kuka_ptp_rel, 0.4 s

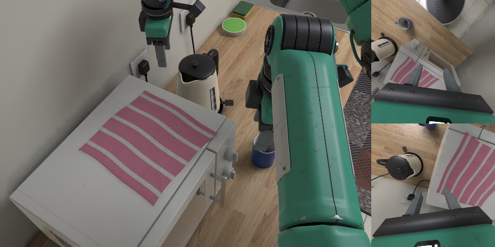R joints -19 115 15 104 -68 79 -142, 500 -512 409, -1 0 -100, 32 95 -1, 54. L joints 107 -6 -79 100 -79 94 -91, 379 -181 477, 10 -7 -99, 33 94 -3, 53. Torso joints 873. Camera 575 164 1000, -10 -60 -79, -97 23 -5

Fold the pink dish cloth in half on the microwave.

R: PTP_REL {A1 -9.42, A2 4.56, A3 1.64, A4 -4.78, A5 2.28, A6 -6.35, A7 10.40}
R: GRIP(32.1)
L: PTP_REL {A1 -3.37, A2 -7.80, A3 -4.83, A4 -8.76, A5 -9.24, A6 -6.57, A7 -14.46}
L: GRIP(31.9)
